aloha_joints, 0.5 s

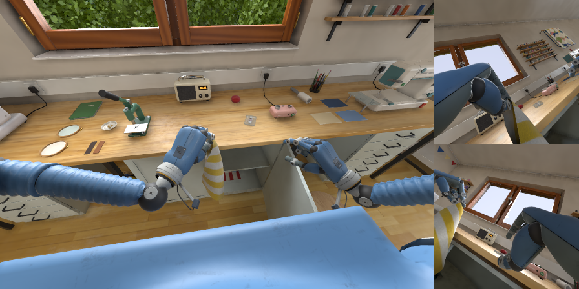R joints 123 79 -9 115 -103 72 -11, 506 -423 883, 76 44 -47, 41 23 88, 42, tips 26 28 198, 27 122 200, 11 70 120, -18 65 107. L joints 70 39 68 135 -46 70 -75, 549 -47 971, 70 -47 -53, -44 29 -85, 0, tips 25 -62 198, 30 -84 201, 11 -72 102, -18 -69 90. Torso joints 249. Head -8 46. Camera 97 -15 1413, 68 -9 -72, -14 -99 0
[1.222, 0.682, 1.185, 2.349, -0.808, 1.230, -1.312, 0.00, 0.025, -0.062, 0.198, 0.030, -0.084, 0.201, 0.011, -0.072, 0.102, -0.018, -0.069, 0.090, 2.148, 1.371, -0.154, 2.011, -1.793, 1.254, -0.195, 0.27, 0.026, 0.028, 0.198, 0.027, 0.122, 0.200, 0.011, 0.070, 0.120, -0.018, 0.065, 0.107, 0.249, -0.139, 0.804]

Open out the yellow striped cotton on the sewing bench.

[1.254, 0.673, 1.201, 2.387, -0.753, 1.252, -1.344, 0.00, 0.030, -0.094, 0.185, 0.037, -0.049, 0.185, 0.011, -0.071, 0.102, -0.018, -0.069, 0.090, 1.935, 1.401, 0.035, 2.067, -1.662, 1.219, -0.107, 0.20, 0.026, 0.036, 0.198, 0.027, 0.115, 0.200, 0.011, 0.071, 0.120, -0.018, 0.064, 0.107, 0.249, -0.140, 0.804]
